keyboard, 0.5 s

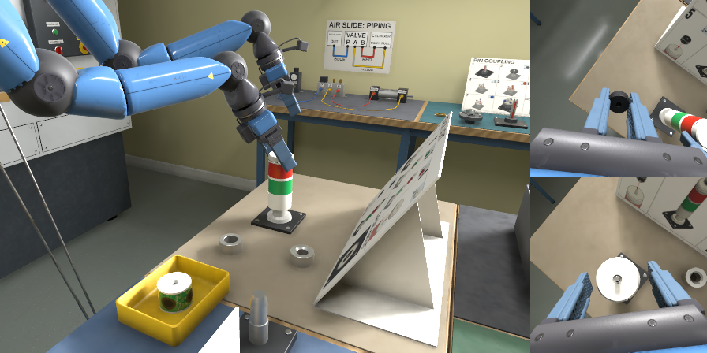R 37 287 818, 48 85 20, 38 0 -93, 80. L 78 218 1010, 46 89 0, -2 1 -100, 27. Base. Camera 1296, 1 38 93, 100 -1 0

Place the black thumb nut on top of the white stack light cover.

R> a5 r47 s79 e7 j1 L> a19 f4 s94 i1 e8 j13 x26
